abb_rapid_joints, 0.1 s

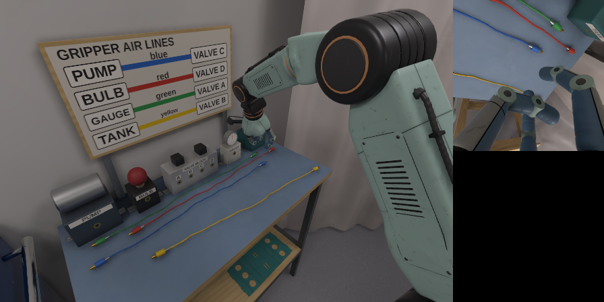R joints 29 22 87 -16 53 83, 457 -334 141, 1 -35 -94, -21 -92 34, 36, tips 0 29 102, 22 13 147, -21 13 147. Torso joints 200. Base. Camera 142 269 564, 51 -66 -55, -80 -60 -3
MoveAbsJ [28.7,22.1,86.5,-15.8,53.0,82.7], vmax, fine, tool0;
g_MoveTo 36.4;
Set_thumb [0.0,28.7,102.1];
Set_index [21.6,12.6,146.9];
Set_middle [-21.5,12.5,146.9];
Set_torso [199.8];
Set_base [0.0,0.0,0.0];

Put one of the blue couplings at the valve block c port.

MoveAbsJ [29.2,30.2,79.2,-18.5,56.1,83.4], vmax, fine, tool0;
g_MoveTo 36.0;
Set_thumb [0.0,28.7,102.2];
Set_index [21.8,12.7,146.8];
Set_middle [-21.5,12.6,146.8];
Set_base [0.0,0.2,0.0];
